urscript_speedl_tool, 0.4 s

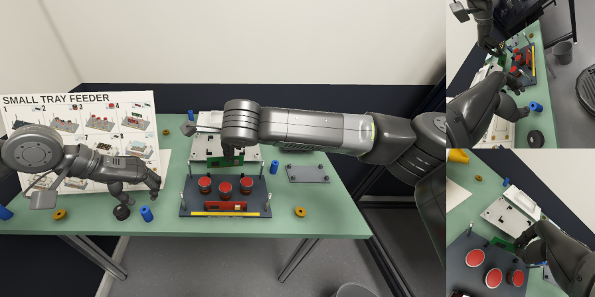R 18 377 389, 0 100 4, 2 -4 100, 0, tips 15 40 124, 24 50 125, 6 53 125, -10 43 56, -22 42 51. L -201 393 261, 5 100 2, -92 5 -39, 35, tips 15 -22 124, 24 -71 125, 6 -71 125, -10 -40 66, -22 -39 59. Base. Head 1 35. Camera 490, 0 66 75, 100 0 0

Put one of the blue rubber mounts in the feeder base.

speedl(in_tool([0.001, -0.002, 0.054, 0.00, 0.00, 0.00]), a=5) # right
rq_move(254) # right
set_thumb([0.000, 0.000, 0.000]) # right
set_index([0.000, 0.000, 0.000]) # right
set_middle([0.000, 0.000, 0.000]) # right
set_ring([0.000, 0.000, 0.000]) # right
set_little([0.000, 0.000, 0.000]) # right
speedl(in_tool([-0.001, 0.013, 0.059, -0.08, -0.01, 0.26]), a=5) # left
rq_move(164) # left
set_thumb([0.000, 0.000, 0.000]) # left
set_index([0.000, 0.000, 0.000]) # left
set_middle([0.000, 0.000, 0.000]) # left
set_ring([0.000, 0.000, 0.000]) # left
set_little([0.000, 0.000, 0.000]) # left
set_base([0.000, 0.000, 0.000])
set_head([0.00, 0.00])
